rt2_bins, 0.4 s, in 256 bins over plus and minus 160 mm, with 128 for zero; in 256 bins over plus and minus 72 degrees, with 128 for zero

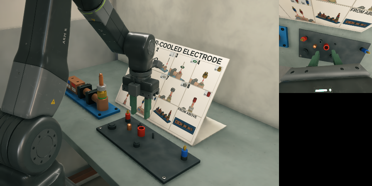R 472 41 96, 0 0 -100, 12 -99 0, 41. Base. Camera -155 -508 555, 68 60 -42, 66 -75 0

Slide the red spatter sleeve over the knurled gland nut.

0 129 126 110 128 128 133 160 128 128 128
